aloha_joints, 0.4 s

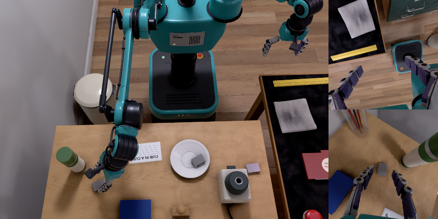R joints 4 71 97 -28 78 68, 834 -351 68, 17 -47 -87, -94 -35 1, 56. L joints 29 1 126 0 90 -29, 358 355 119, 0 0 -100, 0 -100 0, 116. Torso joints 110. Camera 1032 -101 1040, -43 -2 -90, 2 100 -3
[0.499, 0.019, 2.206, 0.001, 1.569, -0.499, 1.00, 0.070, 1.244, 1.685, -0.484, 1.365, 1.196, 0.48, 0.110]

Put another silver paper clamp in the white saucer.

[0.498, 0.021, 2.206, 0.000, 1.570, -0.498, 1.00, 0.077, 1.268, 1.703, -0.484, 1.359, 1.188, 0.48, 0.110]
